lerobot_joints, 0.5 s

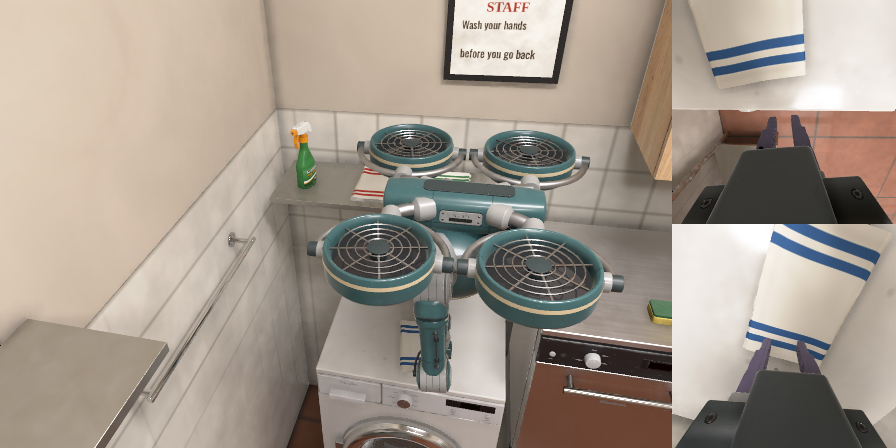R joints -49 -8 6 120 -1 -70 -123, 53 -200 902, 0 0 -100, 92 39 0, 37. L joints -6 19 -88 107 -6 -87 4, 0 30 908, 0 0 -100, -99 -10 0, 20. Torso joints 785. Camera -40 1141 2225, 23 -79 -56, -97 -25 -5
{"right_j1.pos": -49.3, "right_j2.pos": -8.4, "right_j3.pos": 6.2, "right_j4.pos": 119.7, "right_j5.pos": -0.5, "right_j6.pos": -70.0, "right_j7.pos": -122.9, "right_grip.pos": 46, "left_j1.pos": -6.4, "left_j2.pos": 18.6, "left_j3.pos": -87.6, "left_j4.pos": 106.5, "left_j5.pos": -5.5, "left_j6.pos": -87.5, "left_j7.pos": 3.8, "left_grip.pos": 26, "t1.pos": 784.9}

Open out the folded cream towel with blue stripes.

{"right_j1.pos": -48.1, "right_j2.pos": -8.1, "right_j3.pos": 14.1, "right_j4.pos": 119.3, "right_j5.pos": 5.4, "right_j6.pos": -71.3, "right_j7.pos": -118.1, "right_grip.pos": 25, "left_j1.pos": -5.9, "left_j2.pos": 0.9, "left_j3.pos": -85.5, "left_j4.pos": 89.1, "left_j5.pos": -6.0, "left_j6.pos": -87.5, "left_j7.pos": 6.1, "left_grip.pos": 26, "t1.pos": 785.4}
